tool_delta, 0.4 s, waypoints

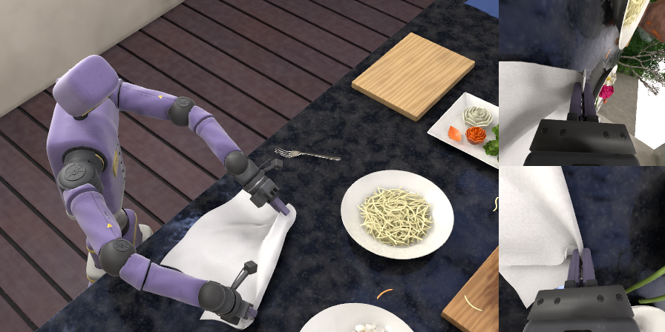R -88 1417 759, 44 87 23, 79 -25 -56, 3. L 4 1371 1026, 66 57 -49, 46 -82 -33, 2. Camera 1440, -5 75 65, 100 6 0

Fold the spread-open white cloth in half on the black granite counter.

R499501500500499501523 L503499501500501500498
